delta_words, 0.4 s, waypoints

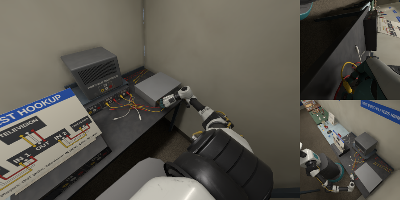R 106 629 544, -47 74 48, -72 0 -69, 10, tips 15 29 124, 15 64 125, 6 44 75, -10 40 66, -21 39 60. Base. Head -38 45. Camera 671, 1 73 69, 100 -1 0

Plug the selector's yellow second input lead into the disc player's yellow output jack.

R right 0 close 8t500505500i500496500m500500500r500500500l500500500 B500500500
